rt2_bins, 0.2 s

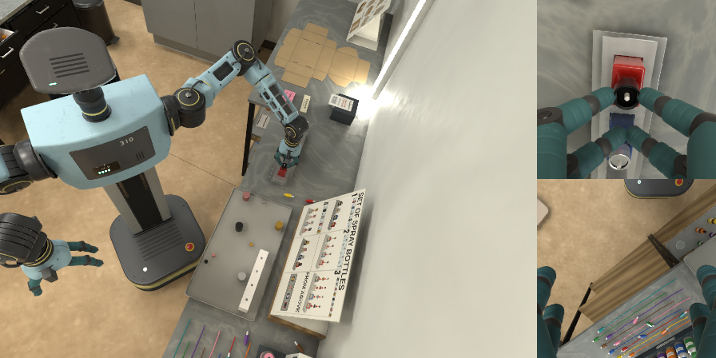R 357 -202 399, 0 0 -100, 0 100 0, 112, tips 19 -66 131, 19 66 131, -19 66 131, -19 -66 131. L 191 582 92, 0 0 -100, -70 -71 0, 17, tips 18 16 131, 19 -16 131, -19 -7 128, -19 7 128. Base. Camera 711 15 1198, -37 35 -86, 51 85 13

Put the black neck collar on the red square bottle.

0 128 128 128 128 128 128 0 128 128 128 128 128 128 128 128 128 128 128 128 128 128 126 128 128 128 251 128 128 128 128 128 128 128 128 128 128 128 128 128 128 128
